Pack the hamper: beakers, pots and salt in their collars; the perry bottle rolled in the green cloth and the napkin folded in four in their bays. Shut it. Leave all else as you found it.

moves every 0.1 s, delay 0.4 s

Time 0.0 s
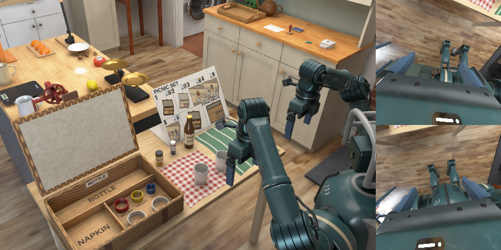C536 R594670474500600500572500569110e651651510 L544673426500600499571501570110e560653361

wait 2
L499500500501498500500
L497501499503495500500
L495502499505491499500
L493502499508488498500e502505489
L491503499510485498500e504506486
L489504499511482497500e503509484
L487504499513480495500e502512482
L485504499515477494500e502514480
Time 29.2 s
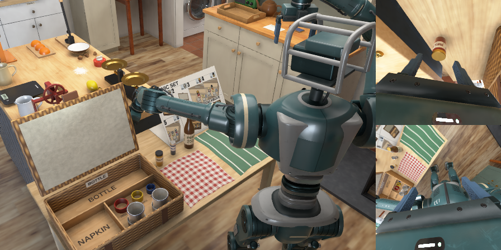C536 R597620537500600500600500501110e662600524 L433747571458591497506499400076e473664508

L480538498
L482537499
L486529499501500501500
L490521499
L495511500
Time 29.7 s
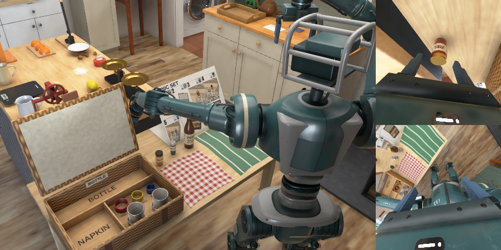C536 R597620537500600500600500501110e662600524 L428756571458591497506499400076e475668511

hold
hold
hold
hold
hold
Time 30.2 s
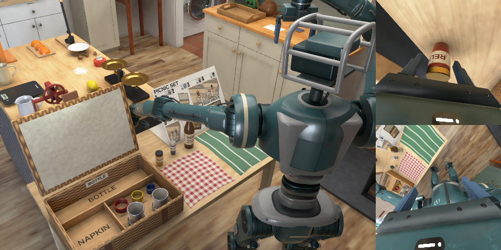C536 R597620537500600500600500501110e662600524 L423768571458591497506500400076e481680518

L500500500500500500461
hold
hold
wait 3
L500500500
hold
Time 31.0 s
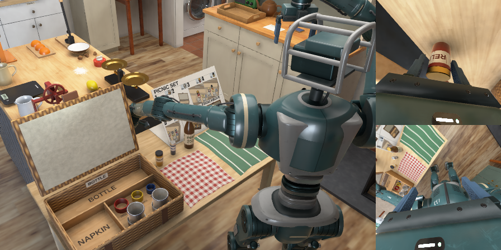C536 R597620537500600500600500501110e662600524 L423768571458591497506500400053e481679518

L501492501
L504478503
L512465510e491474495
L525460520e496471501
L536460522
L542461515499499499500
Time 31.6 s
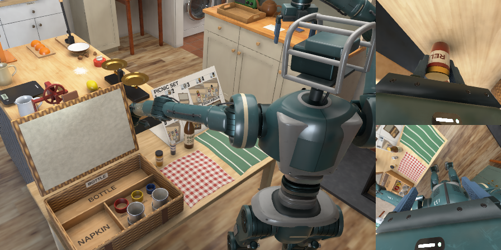C536 R597620537500600500600500501110e662600524 L423767571458591498506500400045e480678517

L544465498
L543472477500498499500e482489464
L540477462500497499500
L538480456499497499500
L536484453499496499500
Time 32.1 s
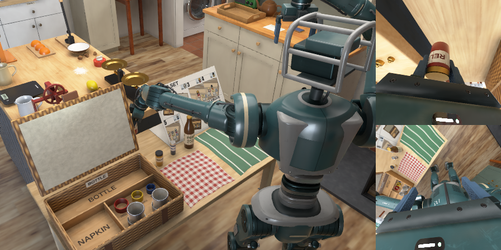C536 R597620537500600500600500501110e662600525 L441744579458591497507500400045e475661512

L531486449499493500500
L521491443499488500500
L507497439499481499500
L493504438499475499500
L482509439499472499500e504512453
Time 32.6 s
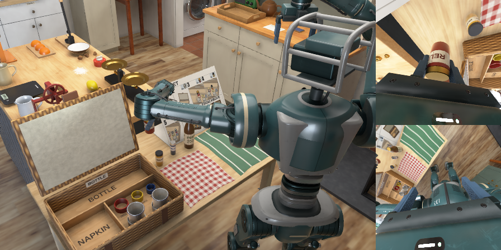C536 R597620537500600500600500501110e662600525 L460733560458591496511501401045e468661492

L476512440499470499500e507513455
L474513441499470500500e510513457
L475513443499470500500
L475513443500470500500
L475512444500470500500e514508467
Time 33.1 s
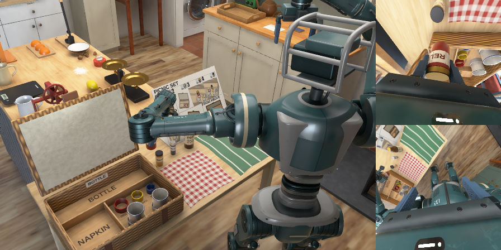C536 R597620537500600500600500501110e662600524 L461732527463591481547501412045e467666466

L476511445499470500500e514508471
L478515448499472500500e512506478
L480521455500476501500e509506485
L486527468500483501500e505506493
L494530485e499507504
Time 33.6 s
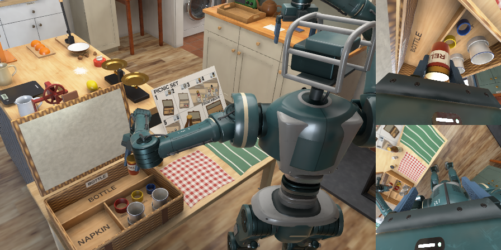C536 R597620537500600500600500501110e662600525 L447739496480591463588500452045e474672445

L498523497500498500500e497505507
L500510501e499503503
hold
hold
hold
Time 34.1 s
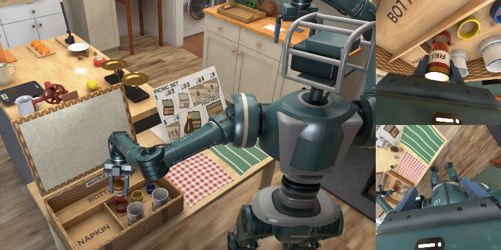C536 R597619537500600500600500501110e662600524 L438753475496591458599500488045e477676439

L500501496
L500504492
L501510494
L500516498
L499519500
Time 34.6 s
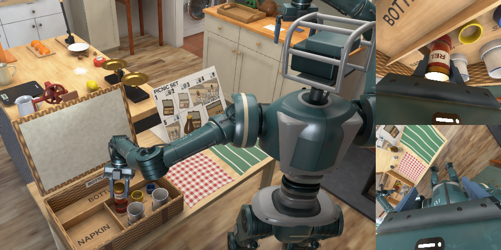C536 R597620537500600500600500501110e662600524 L438755475496591458599500489045e477676439

L500517501
L501509500
L500502500500500501500
hold
hold
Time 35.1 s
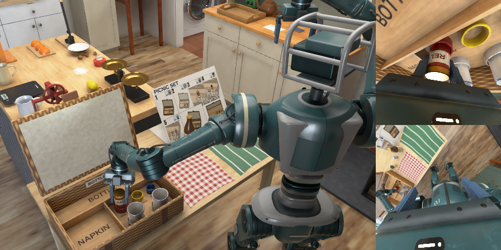C536 R597620537500600500600500501110e662600524 L438763473496591458599499489045e477678441

L500501500500500500515
hold
L500500500
hold
L500497500
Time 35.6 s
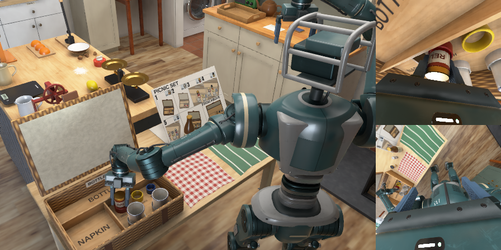C536 R597620537500600500600500501110e662600524 L439765473495591458599500489046e477678441

L500484500e503497493
L501469501e504494490
L501459508e502492493
L502456519e498493501
L510466533500500499500
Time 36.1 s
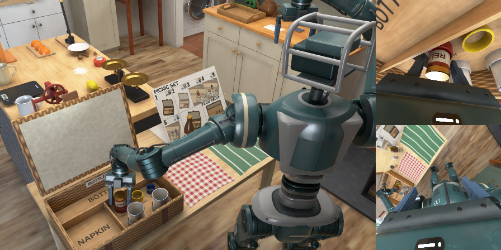C536 R597620537500600500600500501110e662600524 L438764473495591458599500489060e477678441

L518478545e486490524
L528489549e483486532
L536496548
L538499547e486489538
L539500546
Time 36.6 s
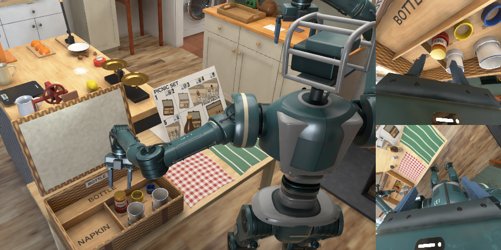C536 R597620537500600500600500501110e662600524 L441745481495591458599500489060e476674440

L539500546
L538499547
L535501547
L531503549
L519507554
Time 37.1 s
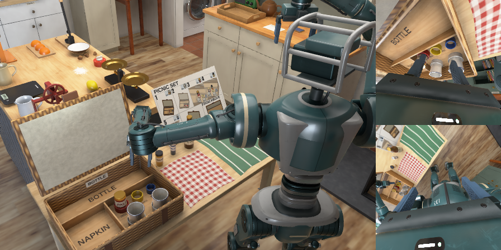C536 R597620537500600500600500501110e662600524 L459742507495591458599500489060e468668460

L506510554
L496511547e512497550
L490511536e513499537
L491507519e507500519
L496502505
